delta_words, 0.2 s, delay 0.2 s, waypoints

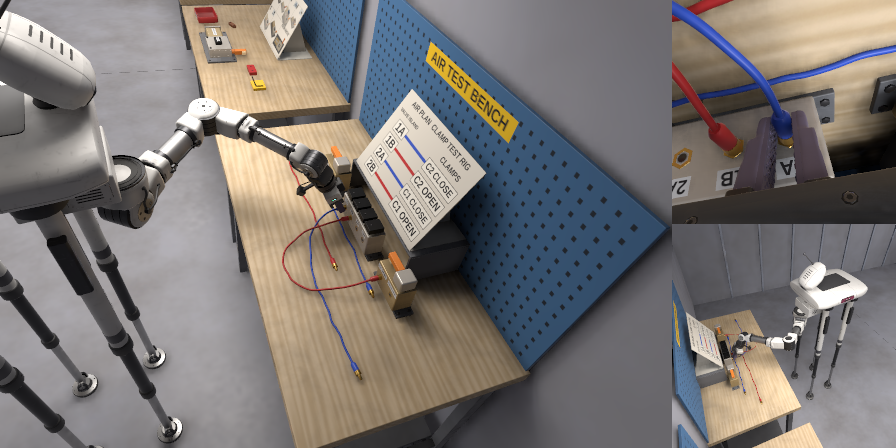R 117 962 1009, 45 88 15, -32 0 95, 15. Base. Camera 1880, 8 72 69, 99 -11 0

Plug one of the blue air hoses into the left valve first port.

R left 2 tipright 1 close 15 B500500500
